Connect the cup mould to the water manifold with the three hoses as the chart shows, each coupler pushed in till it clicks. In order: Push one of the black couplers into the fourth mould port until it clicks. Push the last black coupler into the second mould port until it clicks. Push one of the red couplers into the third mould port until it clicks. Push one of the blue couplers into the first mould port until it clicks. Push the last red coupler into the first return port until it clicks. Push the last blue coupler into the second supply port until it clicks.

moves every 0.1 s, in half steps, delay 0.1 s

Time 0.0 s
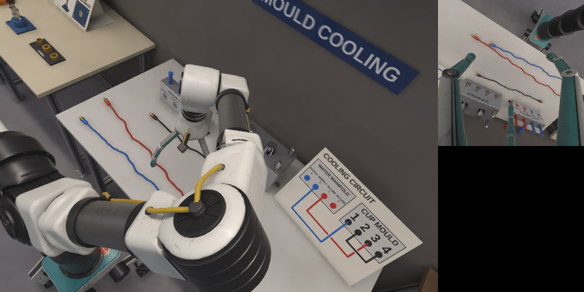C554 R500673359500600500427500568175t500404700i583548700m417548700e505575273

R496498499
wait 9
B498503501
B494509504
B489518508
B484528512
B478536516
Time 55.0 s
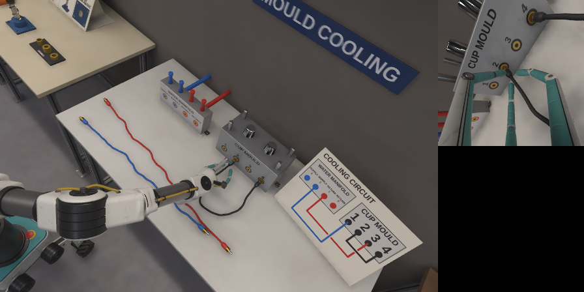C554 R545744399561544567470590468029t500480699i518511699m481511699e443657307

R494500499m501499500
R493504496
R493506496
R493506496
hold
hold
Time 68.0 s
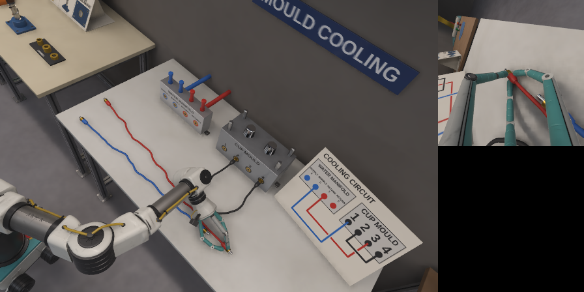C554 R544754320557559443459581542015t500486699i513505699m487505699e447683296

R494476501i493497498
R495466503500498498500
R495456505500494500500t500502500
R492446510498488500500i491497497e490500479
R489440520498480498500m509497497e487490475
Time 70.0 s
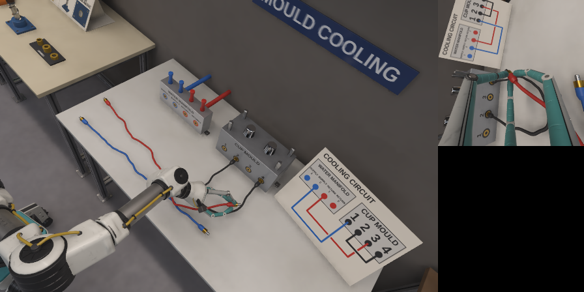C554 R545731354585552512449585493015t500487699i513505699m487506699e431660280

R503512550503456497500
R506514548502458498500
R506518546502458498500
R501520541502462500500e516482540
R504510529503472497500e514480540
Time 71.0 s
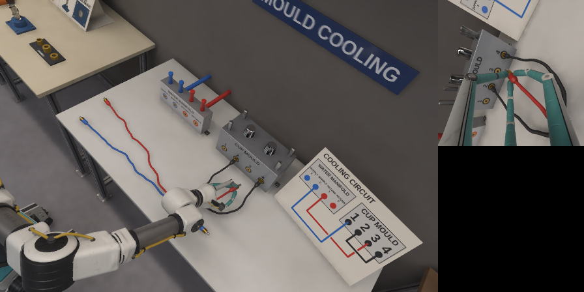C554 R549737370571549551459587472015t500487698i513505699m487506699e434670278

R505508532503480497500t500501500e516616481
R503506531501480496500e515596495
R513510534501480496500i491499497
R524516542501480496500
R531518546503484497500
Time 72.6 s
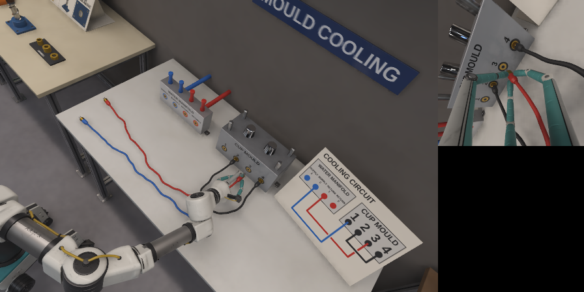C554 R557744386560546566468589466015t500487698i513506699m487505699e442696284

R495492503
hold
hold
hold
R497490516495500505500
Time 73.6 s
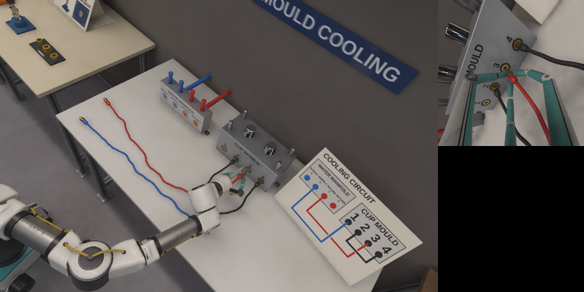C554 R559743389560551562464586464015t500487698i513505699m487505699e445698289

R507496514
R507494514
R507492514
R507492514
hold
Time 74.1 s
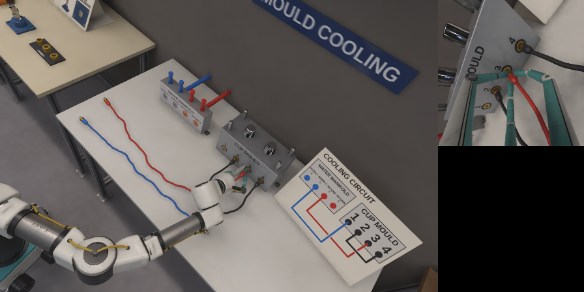C554 R562743392560551562464586464015t500487698i513506699m487506699e447699293

R501496506m509497497
hold
Rm509496497
hold
R496496501
hold
hold
hold
R496494501
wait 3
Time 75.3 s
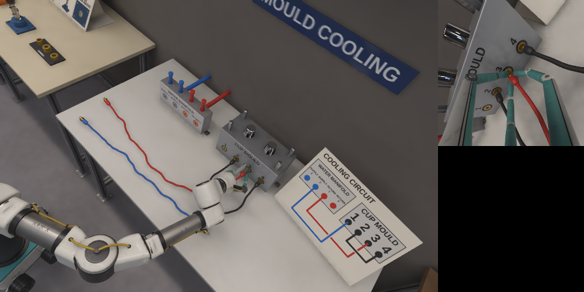C554 R562743392560551562464586464015t500487698i513506699m487506699e447699293

R496496501m508496497
Ri496499499m504498499
R497494503t500499500i501500500m500501500
Ri501501500m499501500
Rt500498500i501501500m499501500
Rt500497500i501501500m498501500
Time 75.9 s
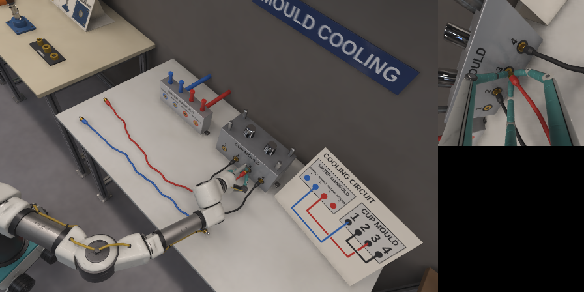C554 R562743393560551562464586464018t500486698i515507699m486508700e447699294

Rt500496500i503502500m497501500
Rt500494501i505503500m495503500
Rt500494501i504504500m496503500
hold
hold
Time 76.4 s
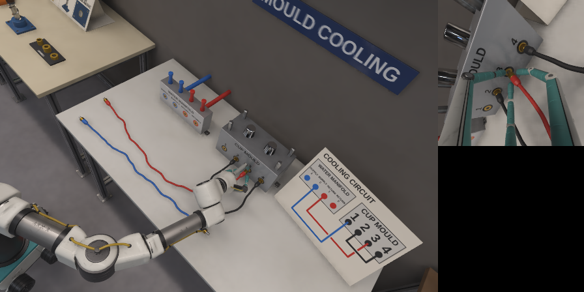C554 R562743393560551562464586464032t500478699i520511700m480511700e447699294

Rt500499500
R495496503
R492496498500500498500
R488498491503498497500
R480500479505498495500
R471502471505496495500
R468502468506496493500
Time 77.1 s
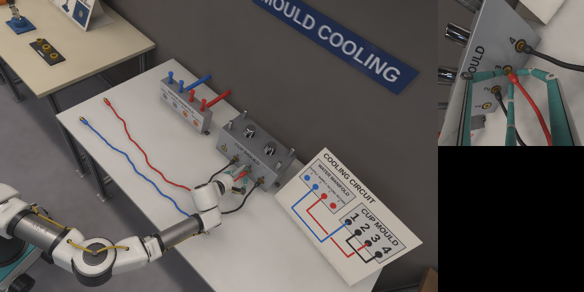C554 R560744390560548564467588465033t500477699i520511700m480511700e445698289

R468504470506496493500
R475506476505498495500
R487504487
hold
Ri499500500m501500500
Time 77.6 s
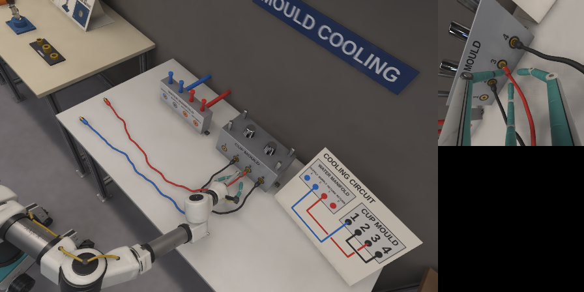C554 R556746386560544567470590467033t500477699i520511700m480511700e442695283

R495492503t500505500i496498500m505498500
hold
Rt500505500i496497500m504497500
Rt500505500i496497500m504497500
Rt500505500i496498500m504497500
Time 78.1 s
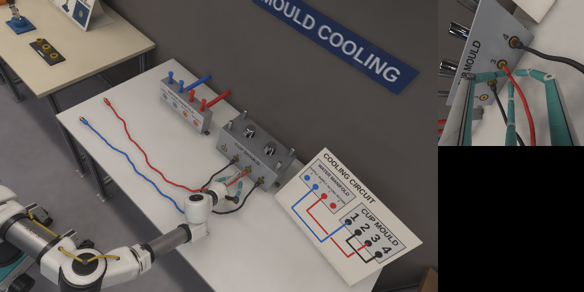C554 R556745386560544567470590468020t500484699i515508700m486508700e442695283

Rt500505500i495498500m505498500
Rt500505500i495498500m505498500
Rt500505500i496497500m505497500
Rt500505500i496497500m505497500
Rt500505500i496497500m505496500
R499492504t500506500i495497500m506496499
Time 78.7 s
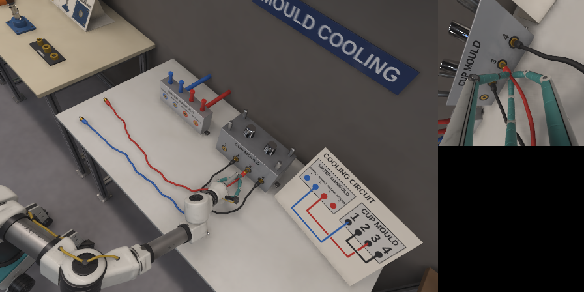C554 R556745386560544567470590468008t500490700i509505700m491506701e442695283

R504488509t500508499i494496499m502498499
R509484516t500503498i494496499
R514482519t500509497i491493496m511492496
R516482522t500515494i482487492m521486491
R516482522t500521491i475483487m529482486
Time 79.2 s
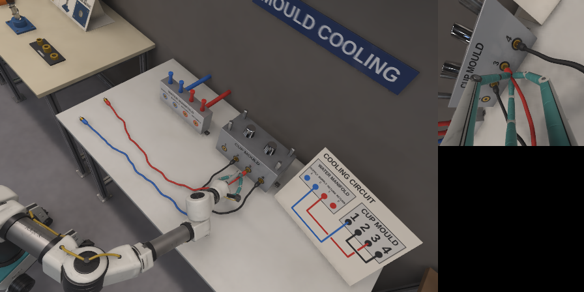C554 R558743387560544566470590467005t500494700i507507700m490507701e443696285

R515486526t500520491i474482487m530481486
R515488526m529481486
R506494518
R495498505
R486504497
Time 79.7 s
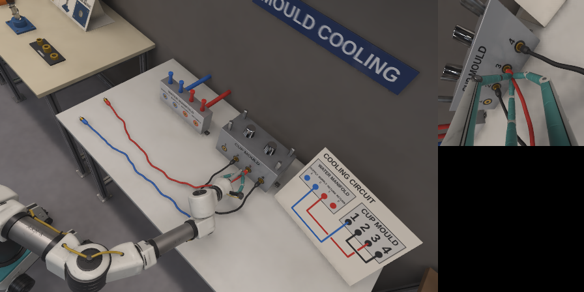C554 R559742388560545566470589467004t500496699i507507700m491508701e444697287

R481506492
R483504492
hold
R490498498
hold
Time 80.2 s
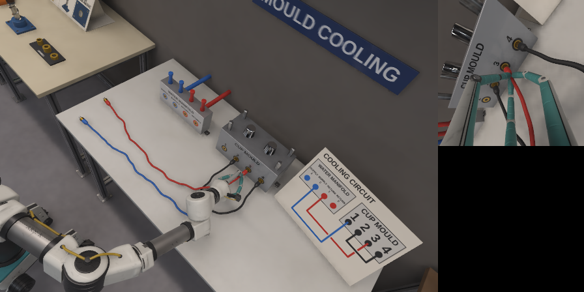C554 R558744387561544567471590468004t500493699i507505700m491505701e443695284

hold
hold
R492496500t500517493i478487489m525486488
R494494501t500503497i493495495m510494494
R494488499t500489500i508504499m495503498
R492480498t500486501i512507500m491506499
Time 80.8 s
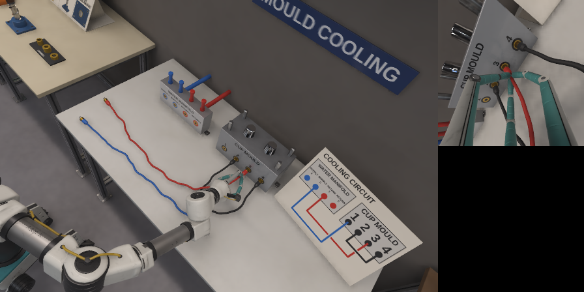C554 R558744387560544567470590468006t500490698i508504699m490504700e443696284

R488464491t500485501i514509500m489508499
R483450484t500493500i508505500m493505500
R471440475500506500500t500499500i502501500
R457436462500512502500t500497500i502501500m497502500
R450442456498518502500t500495500i504502500m495503500e469436463
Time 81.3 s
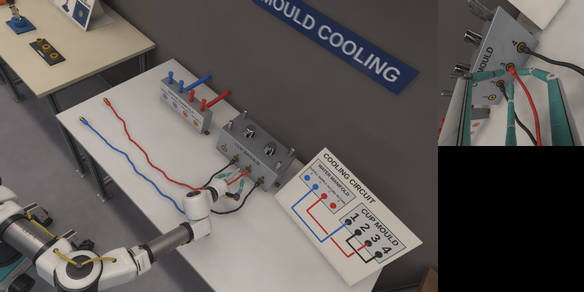C554 R553734383563544565469590469034t500477699i520512699m480512699e439689279

R448456458497524503500e469420473
R448468464497526503500e472406490
R453476471497528503500e474402505
R458480478497528503500e480408518
R463482482499528504500e483424521
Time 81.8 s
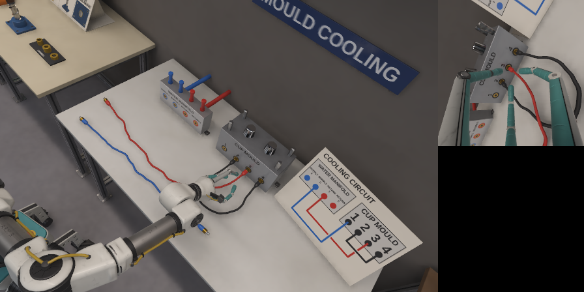C554 R544728374573546551462589473043t500472699i524514699m475514699e431666276

R459484481499532506500e488456510
R454486476499538506500e494486501
R453486469497544505500
R454486467497546503500
R452490467497546503500
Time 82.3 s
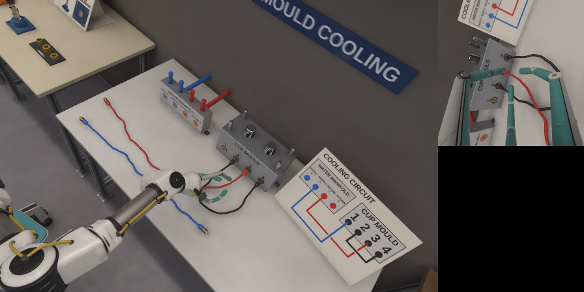C554 R536726367582550528453587485043t500472699i524514699m475514699e429661276

R450494468499546504500
R452496469499546504500
R451496471499544506500
R453500471499544506500
R453502471499544506500
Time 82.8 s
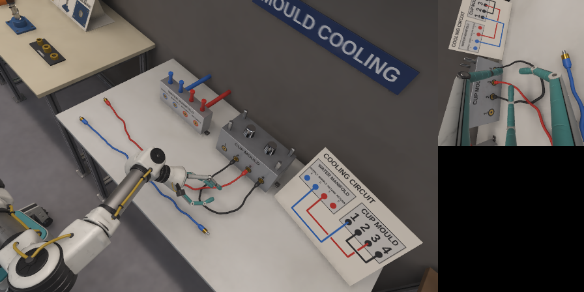C554 R526725359585553499447585501043t500472699i524514699m475514699e432664278

R455508470499546504500
R457512470499546504500
R457518470501546504500
R459524471501544504500
R463530471501544504500e536572532
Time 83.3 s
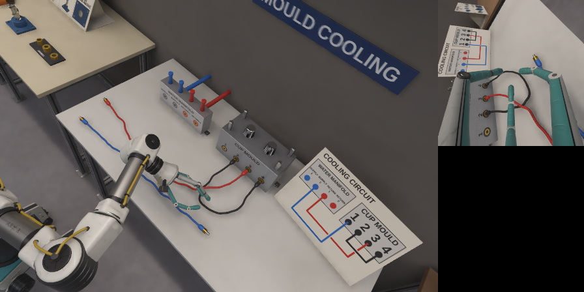C554 R516729351578556472448583520043t500472699i524514699m475514699e440675285

R471534473501544504500e534576534
R480536477501538504500e530576533
R488534479502532502500e521556525
R492532482502524502500
R495534485500518500500
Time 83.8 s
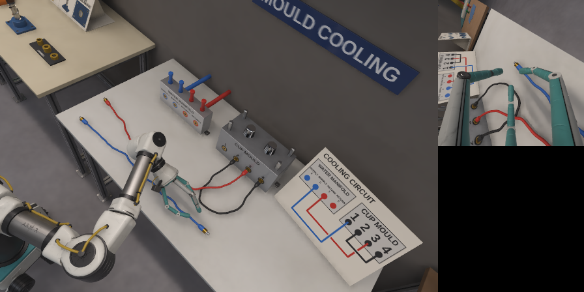C554 R512738345566559453453581535043t500472699i524514699m475514699e445687291

R498538489500512500500e504474517
R502532492e503474515
R501522494e500480508
R499512496e499484504
Re499486504
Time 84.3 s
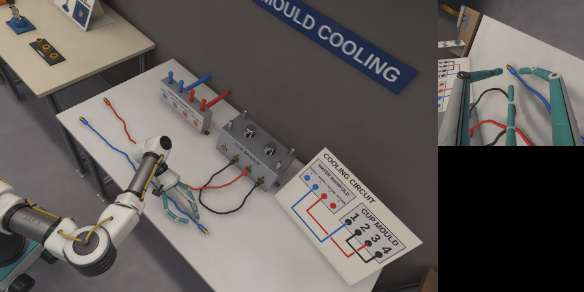C554 R512744343563559449455581537043t500472699i524514699m475514699e446682294

hold
hold
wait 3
R498498498
hold
R499498496
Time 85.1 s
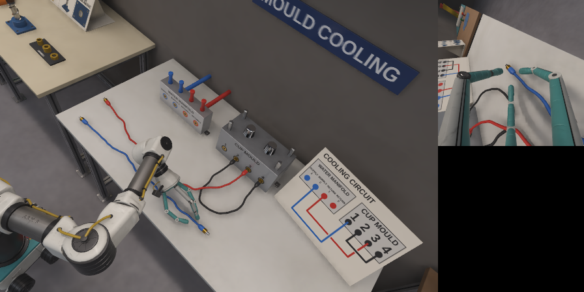C554 R512745343563559449455581537043t500472699i524514699m475514699e446680294

R498498498
hold
hold
R498496498
R506498489503500505500t500504500i496498500m504498500e496498491
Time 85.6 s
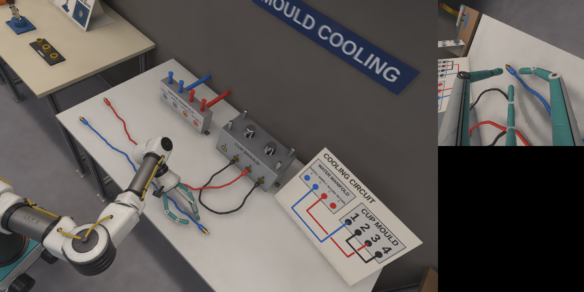C554 R512745343563559449454581537043t500472699i524514699m475514699e446681294

R519500480506498510500e491492484
R533506470511498515500t500504500m504498500e487486477
R541514464515498518500t500501500m501499500e485486474
R536522467515500516500t500505499i494496499m506496499
R526526473512500513500t500501500i499499500m501499500
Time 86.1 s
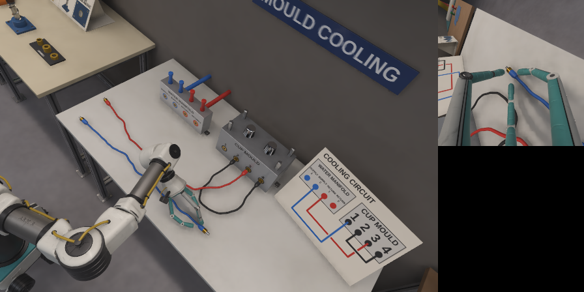C554 R518748338558568454447574542034t500477699i520512699m479512699e443677289

R513526487t500502499i497498499m503498499
R507522495t500499501i502501501m499501501
R502514500
hold
Rm498502501
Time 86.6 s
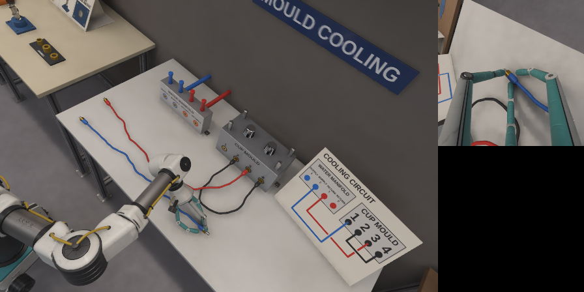C554 R521753336555572457444570545028t500478699i518509699m483509699e443678289

Ri501503501m497503501
Rt500505500i496500501m503500501
hold
Rt500505500
Rt500505500i495499500m504499500
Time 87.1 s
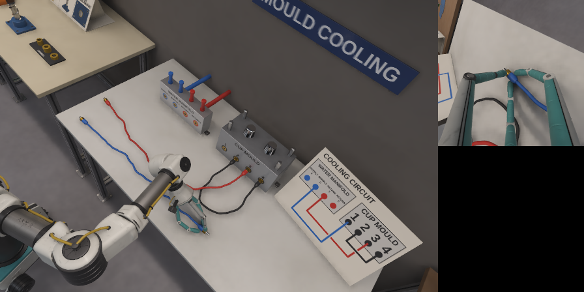C554 R521753336555572457444570545020t500483700i515506699m486507699e443678289

Rt500501500m504499500
Rt500502500i498501500m502501500
Rt500506498i493498498m506498498
Rt500507497m507498497
hold
Rt500505498i492498497
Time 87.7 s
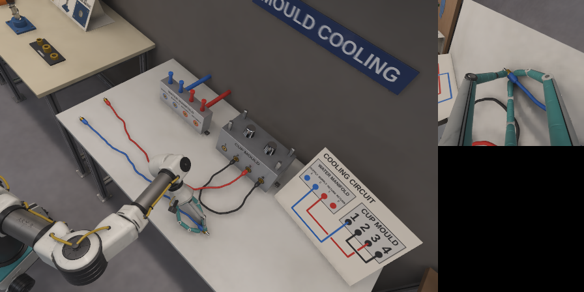C554 R522753336555572457444570545016t500486699i514506699m487506699e443678289

Ri492497497m507498498
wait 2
R496498499
R496494499
R496492499
R496488501t500503500i492498497
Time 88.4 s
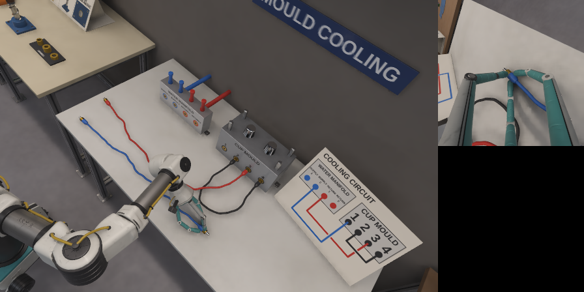C554 R522753336555572457444570545016t500486698i513506699m487506699e443678289

R496482501
R495476503m508498498
R495468505500498500500
R495458511500496500500
R494448517500488498500
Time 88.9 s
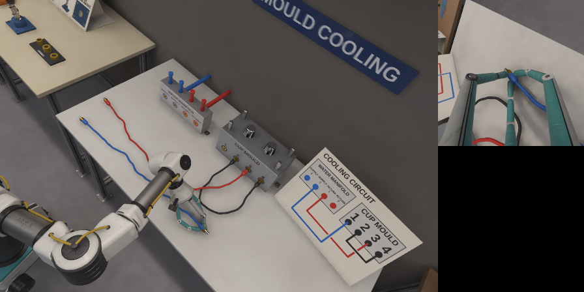C554 R521749337555572457444570544015t500487699i513506699m487506699e442676289

R492442525498480498500i491498497m509498497
R491442533499470496500
R491446541499464496500t500501500
R493452550499460496500i492499498m508498498
R494458556497458495500
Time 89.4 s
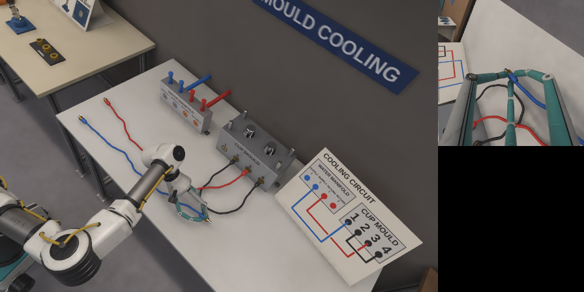C554 R521738344564570468438571532015t500487699i513506699m487507699e439668286

R495466562497456495500
R495472562499456496500i491498497m509498497
R495476562501456494500
R493480562501456494500
R490486563499456494500i492498498
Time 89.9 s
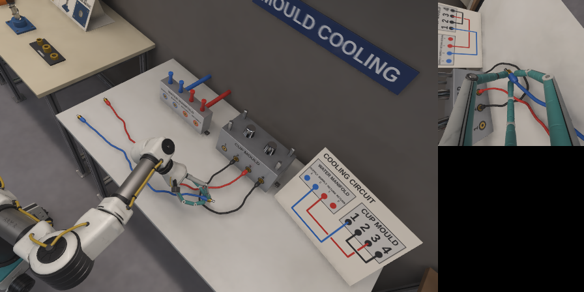C554 R521731359573567490434574509015t500487699i513507699m487507699e436665284

R490494563499456494500m508499498
R494498564501456494500
R497502563501456494500i491498497
R498504563503456495500i490498497m509498497
R499510561503456495500
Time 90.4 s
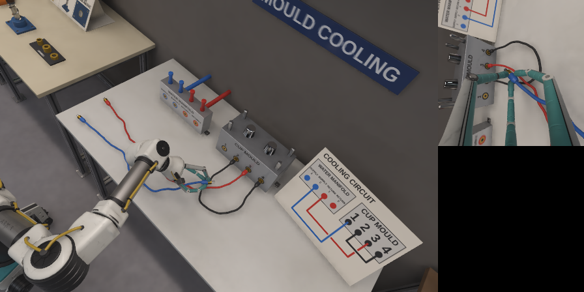C554 R520731375575564515437577487015t500487699i514507699m487507699e435666282

R503512562503456495500i491499497m508498497
R505514562503456495500
R509518561503456495500
R511522560503454495500
R516524559503454495500
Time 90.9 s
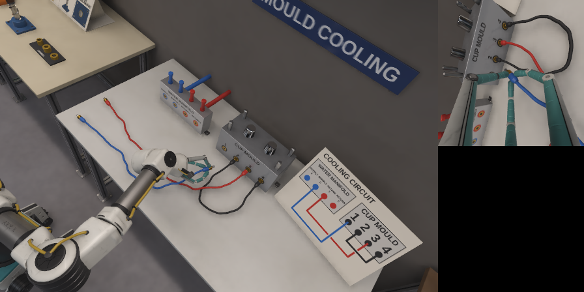C554 R522734390568561540448579469015t500488699i513507699m487507699e437670282

R520526560505458495500
R528528557505466495500
R534528552505474497500
R535522547503482497500
R528516539
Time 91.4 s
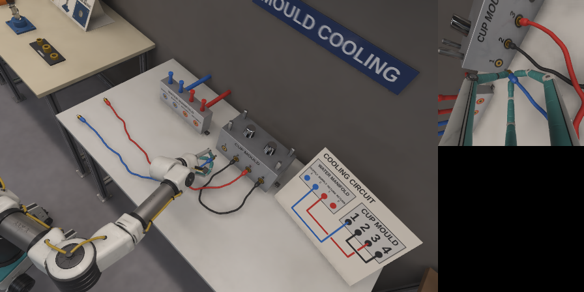C554 R527741404556558559459581458015t500488699i513507699m487507699e443684286

R520510529
R512504519
R506500511
hold
hold
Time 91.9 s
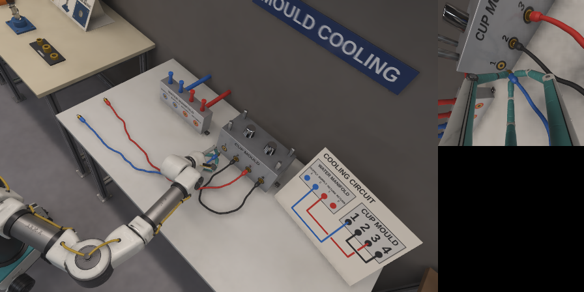C554 R532743410555557561461582458015t500488699i513507699m487507699e445694289

hold
hold
hold
R503492507495496503500
R507488516492492507500
R508490518
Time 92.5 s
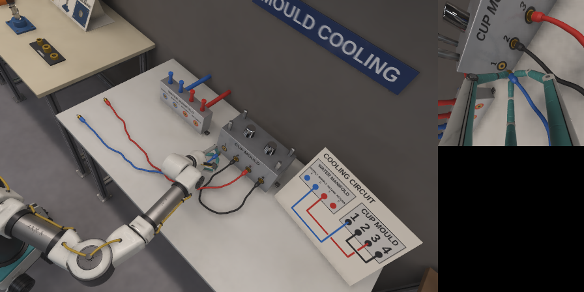C554 R532743411553559561461580455015t500488699i513507699m487507699e446699291

R509494516497496503500
R508496512
R510496512
R509496514
R512496513
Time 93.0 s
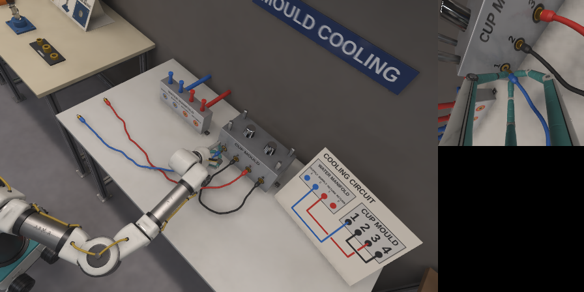C554 R535743414551561561460579453015t500488699i513507699m487507699e448707297

R508496512
R506496511t500502499i493496498m507496498
R504496509
hold
hold
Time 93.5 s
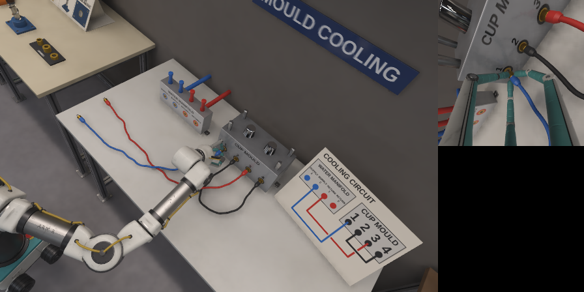C554 R537743416551561561460579453014t500490698i513508699m487505699e449710300

hold
Ri494496498
R498496502t500497500i497498499m503501499
R497498503t500490501i503502500m497505500
Rt500486502i508505501m492507501
Ri508506501m492506501
R495496495
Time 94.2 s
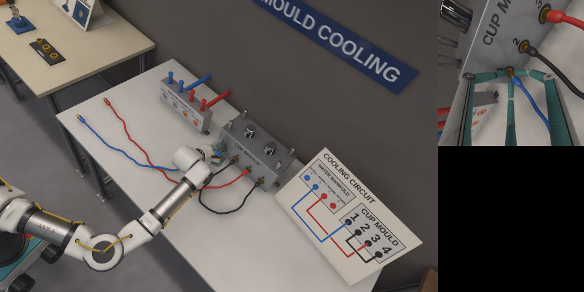C554 R537743417551561561460579453030t500478699i518510699m482510699e449711301

R492496488505502495500i502502500
R485498482510504490500t500498500
R475504474516504485500t500499500
R468506470518504485500
R464510470518504485500
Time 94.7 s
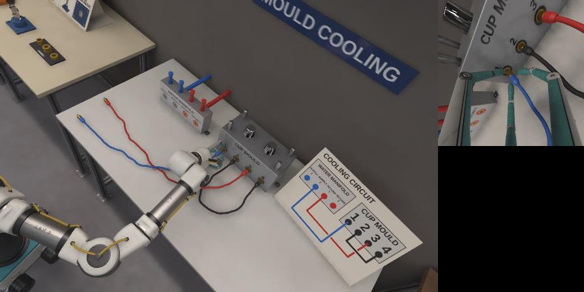C554 R535743414556554563465584460038t500475700i522513700m479512700e446698291

R467512474515504487500
R473508484512500492500
R483504492
R490500498502500498500
Rt500503500i497498500m502499500
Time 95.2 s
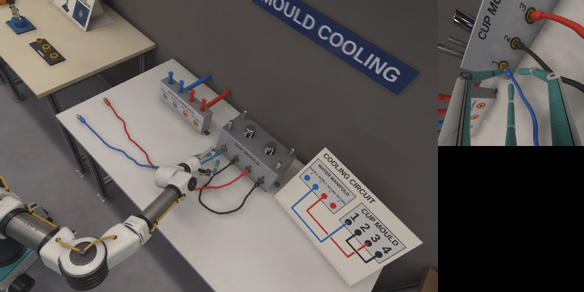C554 R531745410560544567470590468038t500475700i522513700m479512700e444686287

Rt500506500i495497500m504497500
R494496499
Rt500506500i495497500m504497500
Rt500506500i495497500m504498500
Rt500506500m505498500
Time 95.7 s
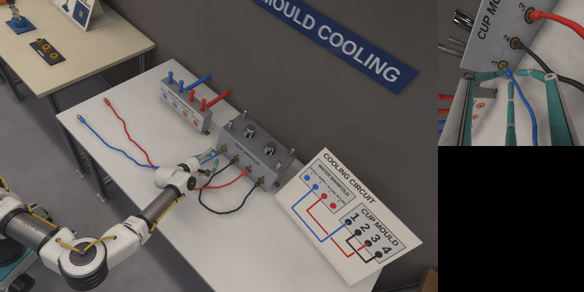C554 R531745410561543567470590468024t500482700i516509700m483509699e443686287

Rt500506500i495497500m505498500
Rt500506500i495497500m504498500
Rt500506500m504497500
Rt500506500i495497500m504497500
Rt500506500i495497500m505497500
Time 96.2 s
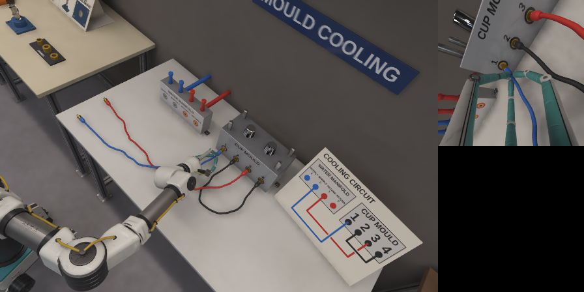C554 R531745410561544566470590468008t500492700i509505700m489507700e443686287

Rt500506500m505497500
R496496501t500507499i494496499m506496499
R499494506t500507499i497498499m507495499
R504490511t500507497i491494496m508494496
R509486516t500511495i487491494m513491494
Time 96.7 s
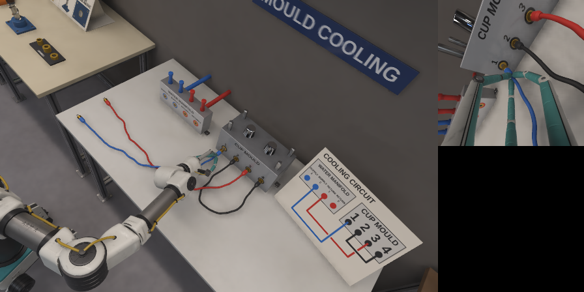C554 R531744410561544566471590468005t500496701i508507701m490508701e444687287

R512484519500500500500t500510496
R514486519
R514488519
R516492522
R512494519
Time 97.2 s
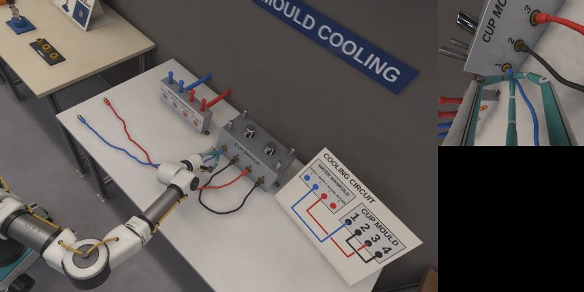C554 R533742412560545566470590467004t500499699i507508700m491510700e445693289

R500500508
R490508498
R484510490
R482510488m512489496
hold
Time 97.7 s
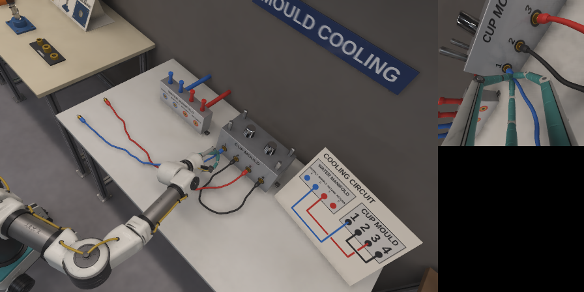C554 R533743412561544566471590468003t500497700i508506700m491507700e444689288

R487504495t500510496i486491495m513491495
Rt500512495i485491494m515491494
Rt500514495i483491493m516490493
Rt500515494i482490492m517490492
Rm518490492
